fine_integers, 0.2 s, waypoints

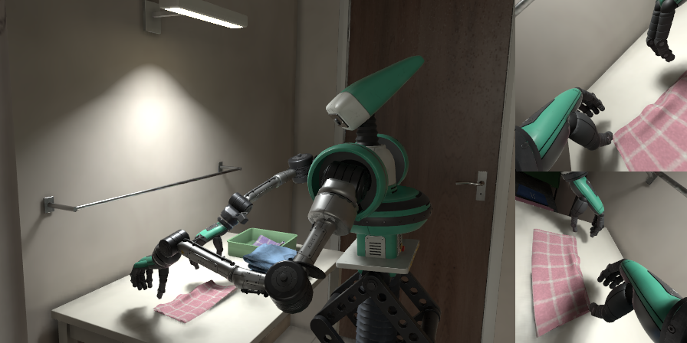R 493 121 895, 4 7 -100, 74 67 7, 44, tips 15 17 124, 21 76 125, 4 76 125, -13 77 122, -27 78 109. L 544 320 879, 16 -9 -98, -92 34 -18, 44, tips 15 -17 124, 21 -76 126, 4 -76 125, -12 -77 122, -27 -79 109. Base. Camera -242 1321 1414, 42 -90 -15, -91 -42 1
49318,12069,89523,12600,28666,1188,4389,1484,1720,12406,2103,7631,12514,354,7588,12500,-1259,7697,12160,-2742,7839,10912,54394,32036,87915,-17458,25079,-2525,4407,1478,-1702,12443,2058,-7587,12579,426,-7632,12507,-1218,-7654,12185,-2729,-7879,10904,0,0,0

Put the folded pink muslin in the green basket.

49276,12233,89551,12042,28929,1182,4370,1505,1769,12428,2093,7585,12500,353,7595,12496,-1220,7697,12113,-2747,7855,10911,53441,32153,88290,-16490,25790,-2467,4427,1498,-1711,12417,2061,-7581,12581,423,-7626,12511,-1216,-7659,12181,-2777,-7794,10925,-9,4,1
